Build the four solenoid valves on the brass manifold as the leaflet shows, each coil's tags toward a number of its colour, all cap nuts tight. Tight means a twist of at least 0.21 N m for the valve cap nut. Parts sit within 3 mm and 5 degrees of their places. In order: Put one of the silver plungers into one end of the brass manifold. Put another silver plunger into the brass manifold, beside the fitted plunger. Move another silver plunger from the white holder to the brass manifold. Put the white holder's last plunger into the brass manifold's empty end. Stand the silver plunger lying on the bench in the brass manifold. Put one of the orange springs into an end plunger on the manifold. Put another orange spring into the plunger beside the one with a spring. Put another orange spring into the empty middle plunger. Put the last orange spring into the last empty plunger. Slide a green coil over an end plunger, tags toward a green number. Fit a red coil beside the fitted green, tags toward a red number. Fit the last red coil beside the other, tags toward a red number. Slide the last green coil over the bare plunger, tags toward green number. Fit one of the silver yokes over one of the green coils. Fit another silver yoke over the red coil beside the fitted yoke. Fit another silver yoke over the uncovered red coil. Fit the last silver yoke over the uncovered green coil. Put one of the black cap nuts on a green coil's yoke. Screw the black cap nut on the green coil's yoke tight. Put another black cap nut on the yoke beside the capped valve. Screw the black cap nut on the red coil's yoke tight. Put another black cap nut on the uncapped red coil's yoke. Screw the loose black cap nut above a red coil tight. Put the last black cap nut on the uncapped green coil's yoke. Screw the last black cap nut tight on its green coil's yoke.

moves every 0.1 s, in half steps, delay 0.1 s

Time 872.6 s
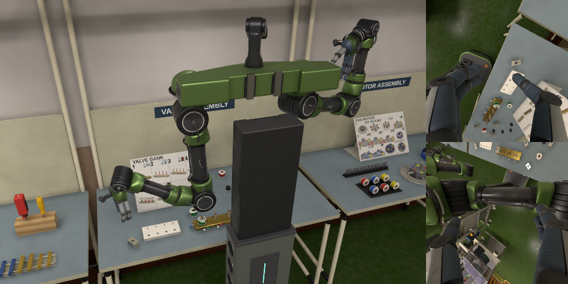C529 R630614611458585467562553558126t500425646i512574647m488574647e653661630 L400746534500600500438500578054t500536645i512464646m488465647e485728542

L444504438500466500500
L468504465
L487502483
hold
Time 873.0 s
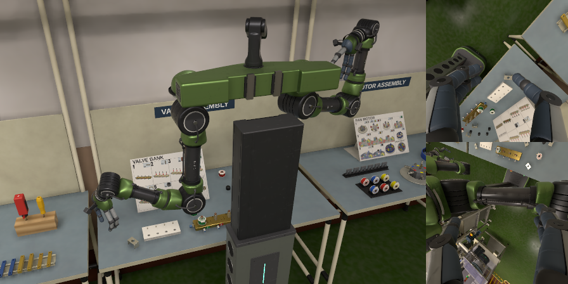C529 R630614611458585467562553558126t500425646i512574647m488574647e653661630 L389747522500600501421500561054t500536645i512464646m488465647e475728539

L498500496
hold
hold
hold
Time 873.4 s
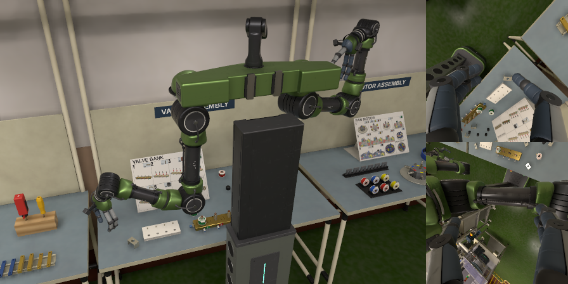C529 R630614611458585467562553558126t500425646i512574647m488574647e653661630 L388747522500600500421500561054t500536645i512464646m488465647e475728539

L498502496
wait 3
R498502496 L498504499
R498510496e500512500 L498514499e500512500
R498524496e500526500 L500528497e500526500
R498540496e500540500 L500542497e500542500
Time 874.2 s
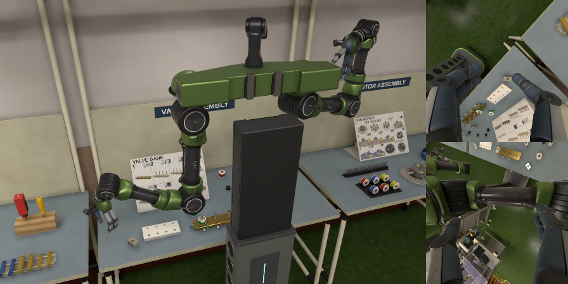C529 R630615611458585467562553558126t500425646i512574647m488574647e653663630 L388749522500600500421500561054t500536645i512464646m488465647e475730539

R498552496e498554499 L500554497e502548501
R498562496e497562498 L498562499e506550502
R500554497e498556499 L500556497e503550502
R500552497e498554499 L500554497e502550501
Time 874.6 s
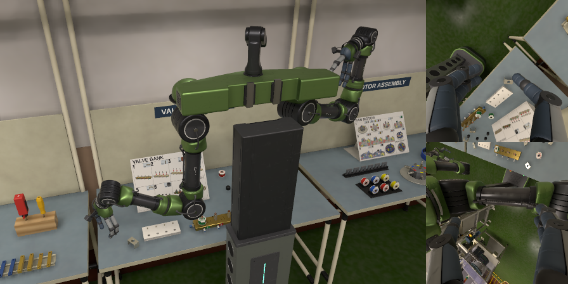C529 R630624611458585467562553558126t500425646i512574647m488574647e652670630 L388757522500600500421500561054t500536645i512464646m488465647e475737539

R498550496e500550500 L498552496e500550500
R498548496e500548500 L497550498e500550500
R498546496e500548500 L498548499e500550500
R498546496e502546501 L500546497e500550500
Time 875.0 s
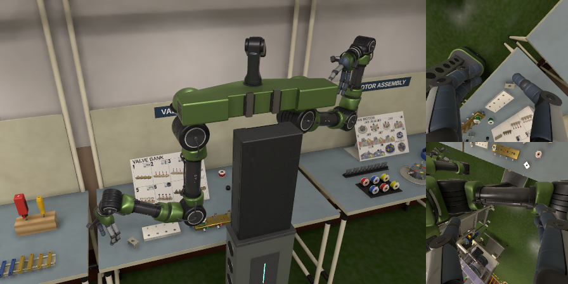C529 R630633611458585467562553558126t500425646i512574647m488574647e652680630 L388766522500600500421500561054t500536645i512464646m488465647e475745539

R498548496e500550500 L500550497e500550500
R498546496e500548500 L500548497e500550500
R498548496e500550500 L498550499e500550500
R498548496e500550500 L500550497e500550500
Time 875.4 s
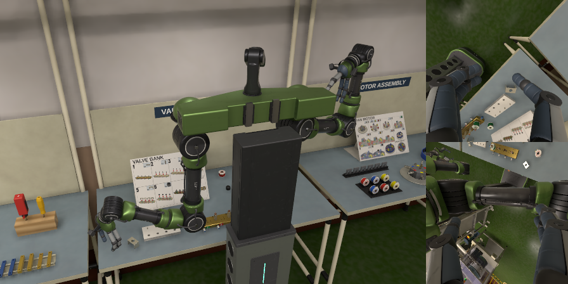C529 R630642611458585467562553558126t500425646i512574647m488574647e652688630 L388775522500600500421500561054t500536645i512464646m488465647e475754539

R498546496e500548500 L498548496e498550499
R500538497e503540502 L500540497e496550499
R500524497e503526502 L498526499e494538498
hold
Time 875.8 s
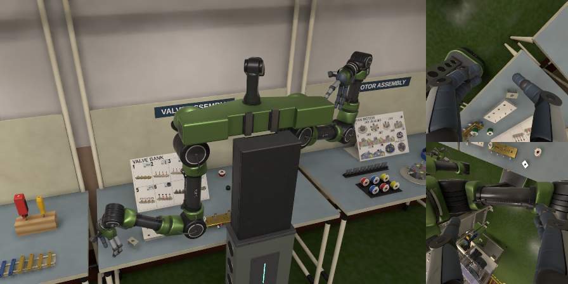C529 R630650611458585467562553558126t500425646i512574647m488574647e652697630 L388783522500600500420500561054t500536645i512464646m488465647e475763539

hold
L498502496
hold
R498500496
hold
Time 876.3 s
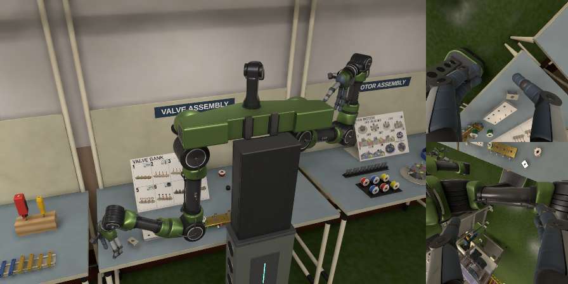C529 R630651611458585467562553558126t500425646i512574647m488574647e653698630 L388785522500600500421500561054t500536645i512464646m488465647e475766539

R495490494489498505500t500507500i500493500m500493500
R490474490463492513500t500512500i500488500m500488500
R487456488440484521500t500511500i500489500m500489500
R491442491428478525500t500511499i500490499m500490499
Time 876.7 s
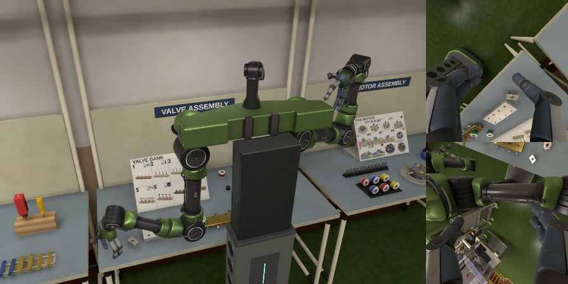C529 R629649609456578456558563552113t500434646i512564647m488564647e651699631 L388785521500600500420499561054t500536645i512464646m488465647e475766539

R501434498425474523500t500511500i500489500m500489500
R516428509424470520500t500511500i500489500m500489500
R529424521425466515500t500512500i500488500m500488500
R542420535426462514500t500511500i500489500m500489500
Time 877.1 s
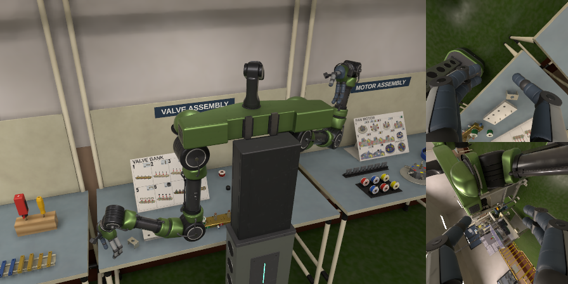C529 R630636609457543421541587526087t500447646i512552647m488552647e642707636 L388785522500600500421500561054t500536645i512464646m488465647e475766539

R549420552427460512500t500511500i500489500m500489500
R554420573429456510500t500501500i500499500m500499500
R554428593429450510500t500510499i500492499m500492499
R551438608431446510500t500505500i500495500m500495500
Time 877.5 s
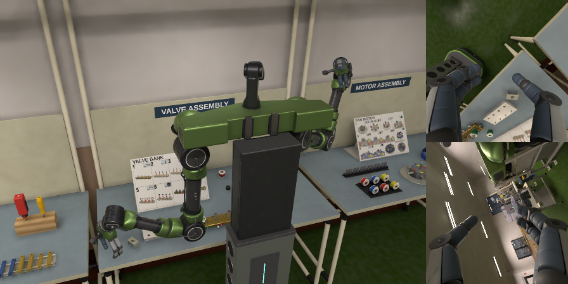C529 R639621620479501402532594494068t500457646i512542647m488542647e634713640 L388785522500600500421500561054t500536645i512464646m488465647e475766539

R546452619433446511500
R537466627433444511500t500507499i500495500m500495500
R530480637435442512500t500501500i500499500m500499500
R521494643437442512500
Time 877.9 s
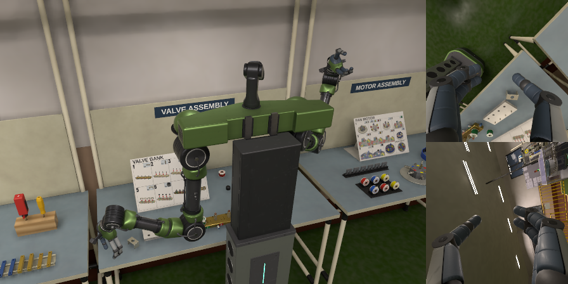C529 R649611645517456412534587464053t500465645i512535647m488535647e621721644 L388785522500600500421500561054t500536645i512464646m488465647e475766539

R512510649439442513500
R505528651441444514500
R497542648444444514500t500499500
R491552646448448514500
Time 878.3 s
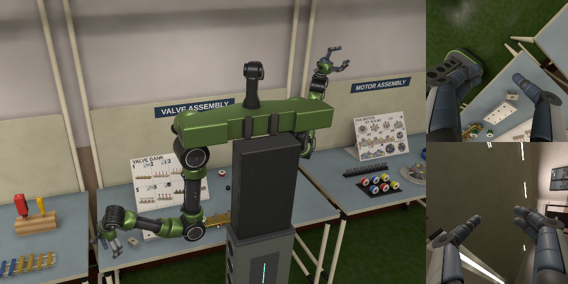C529 R651614670544434439541575449055t500463646i512536647m488536647e613727643 L388785522500600500421500561054t500536645i512464646m488465647e475766539

R485560642451450517500
R478566641454452516500
R470570641457454516500
R464574639460456515500
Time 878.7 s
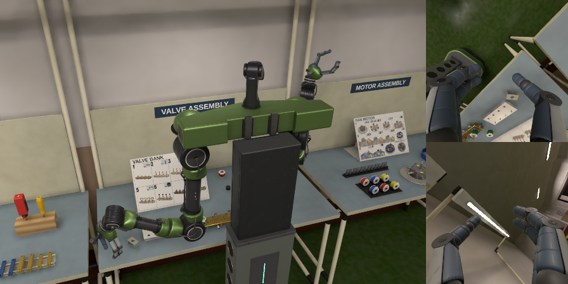C529 R648626700566427482553562442056t500463646i512536647m488536647e602736639 L388785522500600500421500561054t500536645i512464646m488465647e475766539

R456578633461458517500
R448580628461460517500
R441582620463460518500
R437588615464462516500
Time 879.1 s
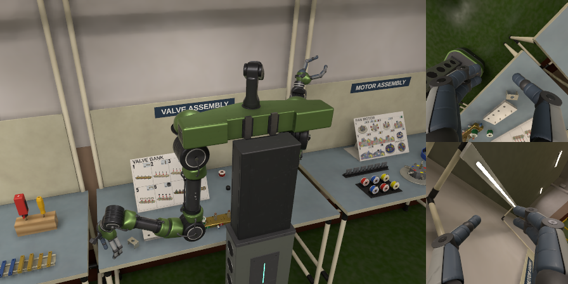C529 R640641725574434516561555443056t500463646i512536647m488536647e596738638 L388785522500600500421500561054t500536645i512464646m488465647e475766539

R433594607466462517500
R431602596466464517500
R428608586464466519500
R424614576463466518500
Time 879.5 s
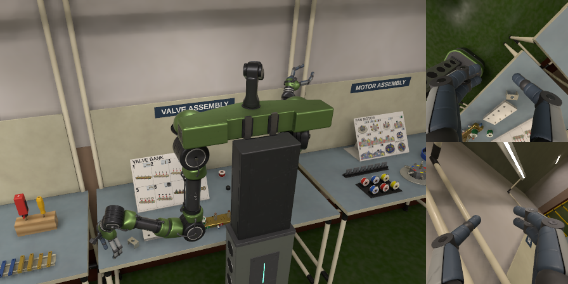C529 R630656742573446542567550446056t500463646i512536647m488536647e591740637 L388785522500600500421500561054t500536645i512464646m488465647e475766539

R416616566463466518500
R414620552464468516500
R410620539464470516500
R409624528462472515500
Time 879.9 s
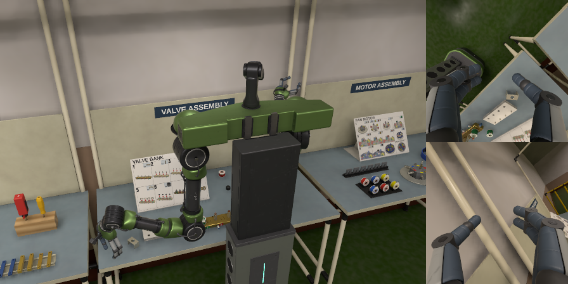C529 R615678755567466566573546449056t500463646i512536647m488536647e586744633 L388785522500600500421500561054t500536645i512464646m488465647e475766539

R406626519461474517500
R405628509461474517500
R408628501461474517500
R411628493460474515500
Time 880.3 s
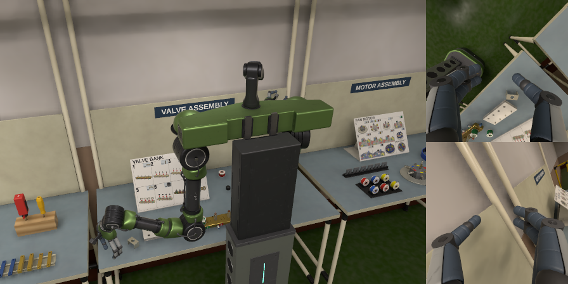C529 R596705759556493583577541451056t500463646i512536647m488536647e581750625 L388785522500600500421500561054t500536645i512464646m488465647e475766539

R412628486460476515500
R409630479458478514500
R408632474459478513500
R408632471459478513500
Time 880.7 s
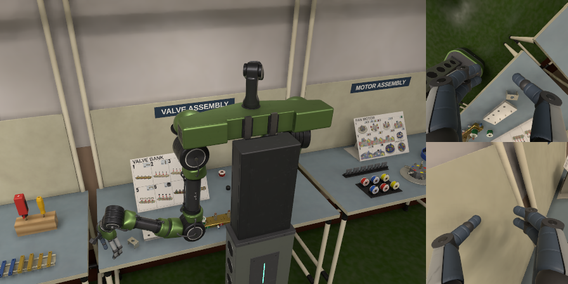C529 R581726757545515588580536453056t500463646i512536647m488536647e578753620 L388785522500600500421500561054t500536645i512464646m488465647e475766539

R409632469456480513500
R408628467456482513500
R408628467455482512500
R406628467455484512500
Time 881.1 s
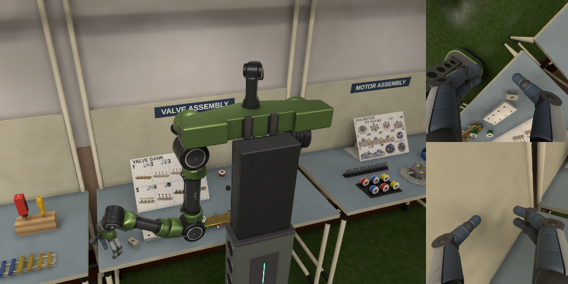C529 R564750752532541585583530454056t500463646i512536647m488536647e576756614 L388785522500600500421500561054t500536645i512464646m488465647e475766539

R403628467454484513500
R402626469452486512500
R400622471452488512500
R397616476450488511500
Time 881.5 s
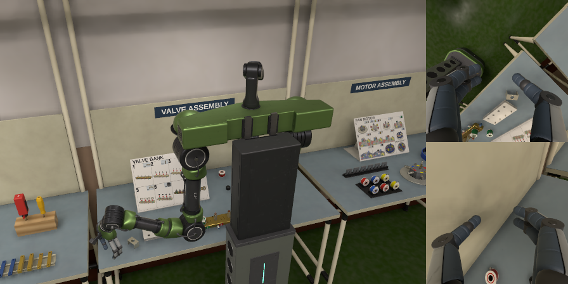C529 R546774746521566572586523454056t500463646i512536647m488536647e572756614 L388785522500600500421500561054t500536645i512464646m488465647e475766539

R394612473450490511500
R391606467449492510500
R392602455449494510500
R396594443448496507500
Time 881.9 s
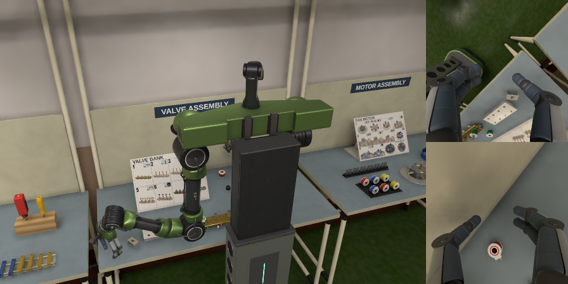C529 R527795741513586550587514453056t500463646i512536647m488536647e565750622 L388785522500600500421500561054t500536645i512464646m488465647e475766539

R409584435450496504500
R430566430457498501500
R454546440469498502500
R476526461482500502500
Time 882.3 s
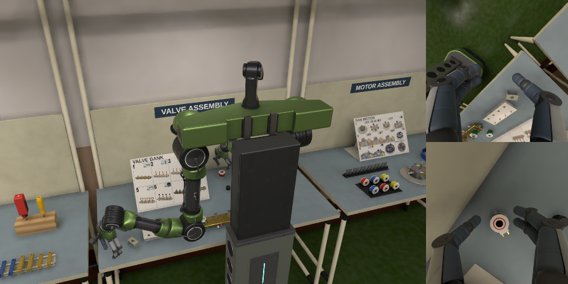C529 R511811728511597522588501452056t500463646i512536647m488536647e556743629 L388785522500600500421500561054t500536645i512464646m488465647e475766539

hold
hold
R503500500
hold
hold
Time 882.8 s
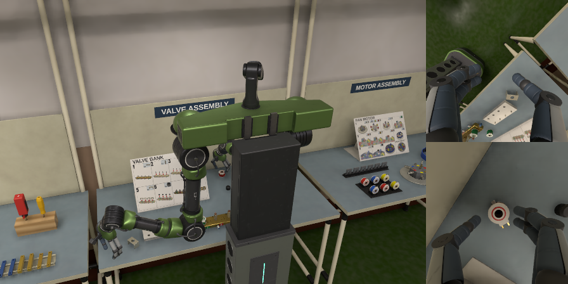C529 R509812726510598518588500452056t500463646i512536647m488536647e555742630 L388785522500600500421500561054t500536645i512464646m488465647e475766539

hold
hold
hold
R504498498
R506498499
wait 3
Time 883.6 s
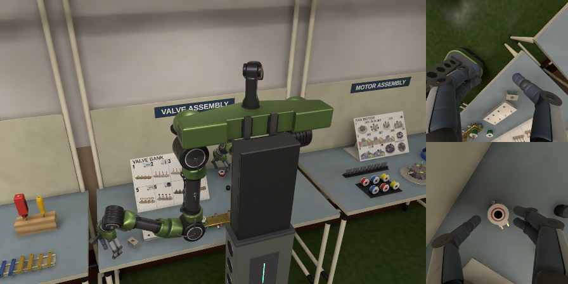C529 R510812726510598518588500452056t500463646i512536647m488536647e556742630 L388785522500600500421500561054t500536645i512464646m488465647e475766539

R503514500
R504528501502498501500
R506534499
R504530498
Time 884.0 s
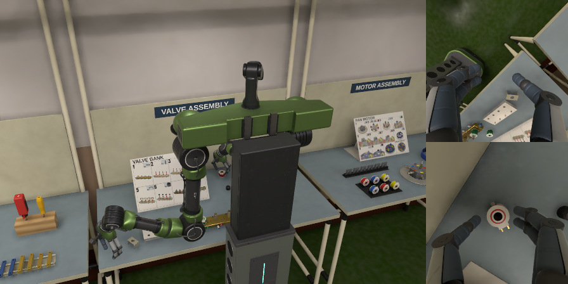C529 R510815726510598518588500452056t500463646i512536647m488536647e556742631 L388785522500600500421500561054t500536645i512464646m488465647e475766539

R501522498500500500500
R498516499
hold
R501502498
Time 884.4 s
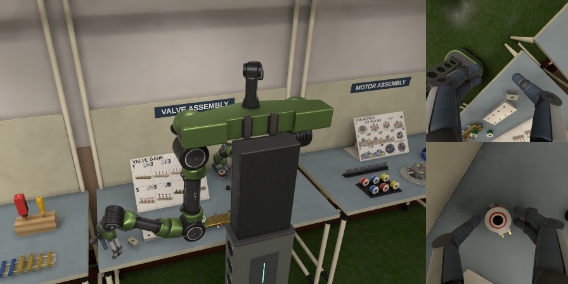C529 R510820726510598518588500452056t500463646i512536647m488536647e555740632 L388785522500600500421500561054t500536645i512464646m488465647e475766539

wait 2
Rt500505500i500495500m500495500
hold
Rt500505500i500495500m500495500
Rt500505500i500495500m500495500
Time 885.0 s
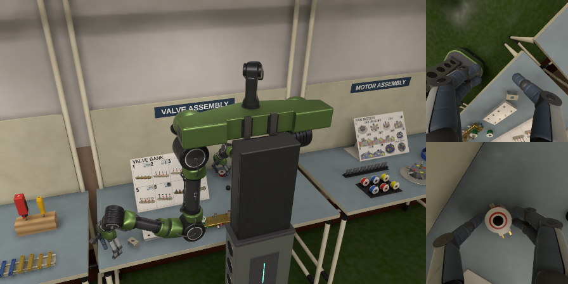C529 R510820726510598519588500452050t500466646i512533647m488533647e555740632 L388785522500600500421500561054t500536645i512464646m488465647e475766539

Rt500505500i500495500m500495500
Rt500505500i500495500m500495500
Rt500505500i500495500m500495500
Rt500501500i500495500m500499500
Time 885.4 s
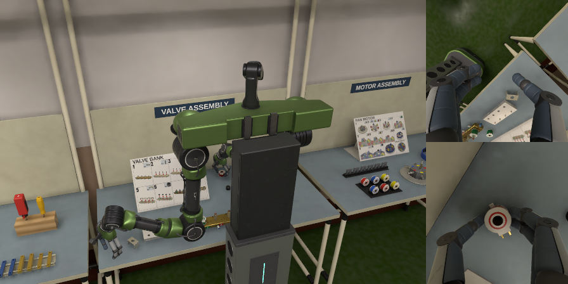C529 R510820726510598518588500452038t500472646i512527647m488528647e555740632 L388785522500600500421500561054t500536645i512464646m488465647e475766539

Rt500504499i500497499m500497499
Rt500511497i500493498m500492498
Rt500514495i500491497m500490497
Rt500513496
Ri500490498m500489498
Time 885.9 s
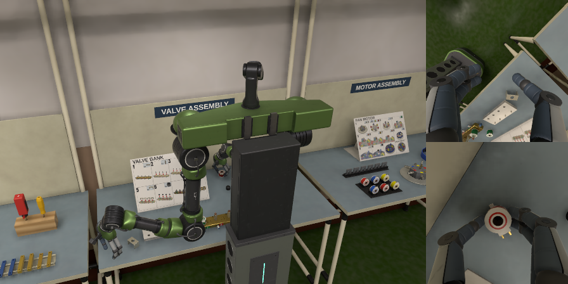C529 R510820726510598518588500452035t500474645i512526646m488527646e555740632 L388785522500600500421500561054t500536645i512464646m488465647e475766539

hold
R501492498
R501482498
R501460496500498500500
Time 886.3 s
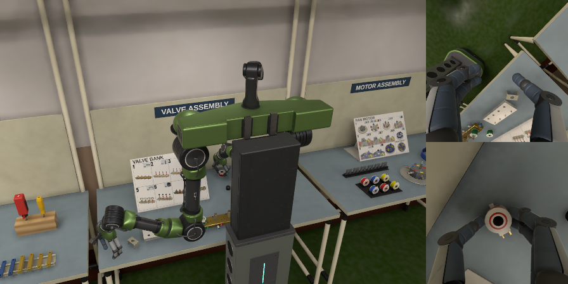C529 R510819726510598518588500452035t500474645i512526647m488527647e555740632 L388785522500600500421500561054t500536645i512464646m488465647e475766539

R499430487499496502500
R497406463496494502500
R493398427495492504500t500513497i500489497m500487497
R492410391493490503500t500515496i500487496m500486496
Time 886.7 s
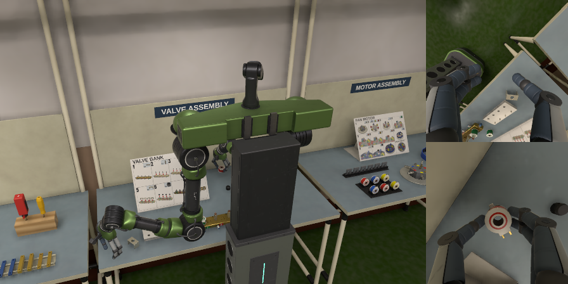C529 R509807723508598518589501455035t500474645i512526647m488527647e557744628 L388785522500600500421500561054t500536645i512464646m488465647e475766539

R490436363490488503500t500517495i500486496m500485496
R490464348490486503500
R491486341490484503500
R491496341489484502500
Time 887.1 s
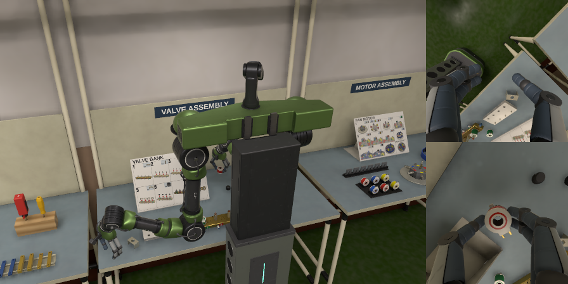C529 R507796699505599514592501462035t500474645i512526647m488527647e561755612 L388785521500600500420500561054t500536645i512464646m488465647e475766539

R490502343489484502500
R490502343488484503500
R489500340488484503500
R489498340488484503500
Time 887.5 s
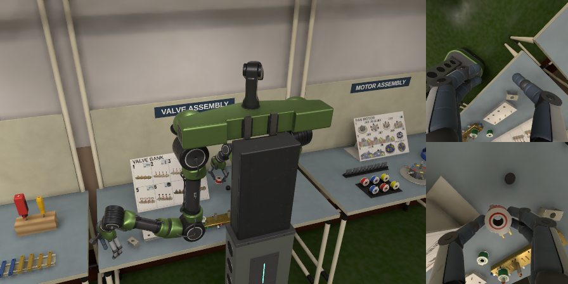C529 R505796671502600509596501471035t500474645i512526647m488527647e568762595 L388785522500600500421500561054t500536645i512464646m488465647e475766539

R486498340489484502500
R486500340489484502500
R487502339489484502500
R490504338489486502500
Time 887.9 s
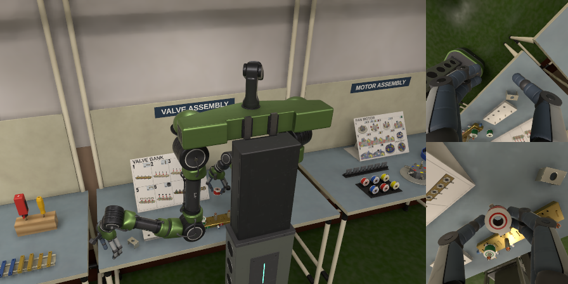C529 R502796639500600503598500482035t500474645i512526647m488527647e578766577 L388785522500600500421500561054t500536645i512464646m488465647e475766539

R491502341490486500500
R492504357492490501500
R492506384493492503500
R494508419
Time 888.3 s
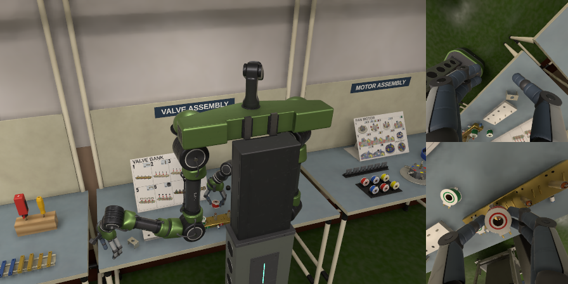C529 R500797616500600499599500488035t500474645i512526647m488527647e586766571 L388785521500600500421500561054t500536645i512464646m488465647e475766539

R499508457
R502506484497498500500
hold
hold
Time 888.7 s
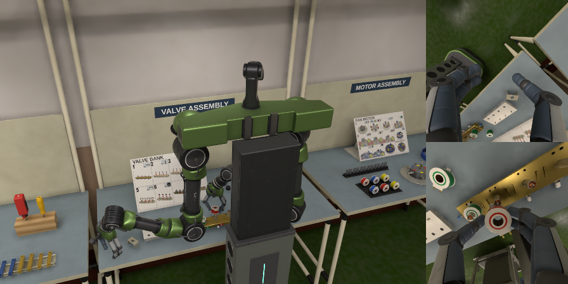C529 R499798609499600497599500490035t500474645i512526647m488527647e591765569 L388785521500600500421500561054t500536645i512464646m488465647e475766539

hold
R503500500
R503504502498500499500
R504506505
R501508508498500499500
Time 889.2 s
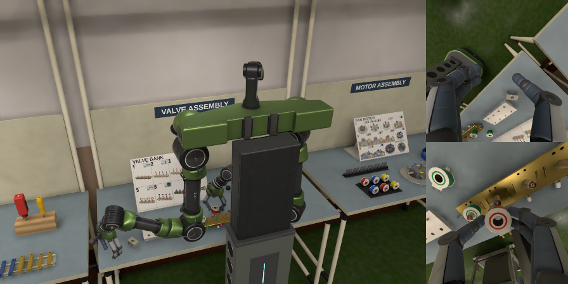C529 R500798609500600496599500490035t500474645i512526647m488527647e590765569 L388785521500600500421500561054t500536645i512464646m488465647e475766539

R501508508498500499500
R501510508
R504510508496500499500
R504510508
